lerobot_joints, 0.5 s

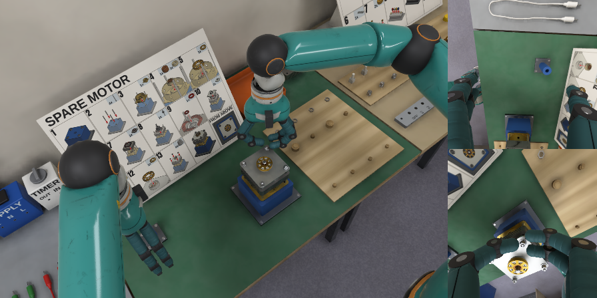R joints 121 53 -66 84 103 -100 -163, 551 -91 129, -5 9 -99, -73 -68 -3, 8, tips 0 -13 129, 12 12 130, -12 13 131. L joints 132 64 -82 73 -73 101 25, 596 225 172, 0 0 -100, 97 -25 0, 126, tips 0 76 146, 12 -74 147, -12 -74 147. Torso joints 356. Base. Camera 277 262 778, 44 -36 -82, -75 -65 -11
{"right_j1.pos": 120.8, "right_j2.pos": 52.8, "right_j3.pos": -65.7, "right_j4.pos": 83.6, "right_j5.pos": 103.3, "right_j6.pos": -100.0, "right_j7.pos": -162.7, "right_grip.pos": 6, "right_thumb_x.pos": 0.0, "right_thumb_y.pos": -13.1, "right_thumb_z.pos": 129.2, "right_index_x.pos": 11.5, "right_index_y.pos": 11.7, "right_index_z.pos": 130.3, "right_middle_x.pos": -11.5, "right_middle_y.pos": 12.5, "right_middle_z.pos": 130.7, "left_j1.pos": 132.0, "left_j2.pos": 63.9, "left_j3.pos": -82.1, "left_j4.pos": 73.5, "left_j5.pos": -73.1, "left_j6.pos": 100.9, "left_j7.pos": 25.2, "left_grip.pos": 100, "left_thumb_x.pos": 0.0, "left_thumb_y.pos": 75.7, "left_thumb_z.pos": 145.8, "left_index_x.pos": 11.5, "left_index_y.pos": -74.1, "left_index_z.pos": 146.6, "left_middle_x.pos": -11.5, "left_middle_y.pos": -73.9, "left_middle_z.pos": 146.6, "t1.pos": 355.9, "forward.pos": 0.0, "left.pos": 0.0, "turn_left.pos": 0.0}

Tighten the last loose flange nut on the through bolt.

{"right_j1.pos": 120.6, "right_j2.pos": 52.7, "right_j3.pos": -65.4, "right_j4.pos": 83.4, "right_j5.pos": 103.2, "right_j6.pos": -100.4, "right_j7.pos": -165.1, "right_grip.pos": 0, "right_thumb_x.pos": 0.0, "right_thumb_y.pos": -8.4, "right_thumb_z.pos": 129.6, "right_index_x.pos": 11.5, "right_index_y.pos": 7.3, "right_index_z.pos": 130.3, "right_middle_x.pos": -11.5, "right_middle_y.pos": 7.8, "right_middle_z.pos": 130.6, "left_j1.pos": 132.0, "left_j2.pos": 63.9, "left_j3.pos": -82.1, "left_j4.pos": 73.5, "left_j5.pos": -73.1, "left_j6.pos": 100.9, "left_j7.pos": 25.2, "left_grip.pos": 100, "left_thumb_x.pos": 0.0, "left_thumb_y.pos": 75.6, "left_thumb_z.pos": 145.9, "left_index_x.pos": 11.5, "left_index_y.pos": -74.0, "left_index_z.pos": 146.7, "left_middle_x.pos": -11.5, "left_middle_y.pos": -73.8, "left_middle_z.pos": 146.7, "t1.pos": 355.9, "forward.pos": 0.0, "left.pos": 0.0, "turn_left.pos": 0.0}
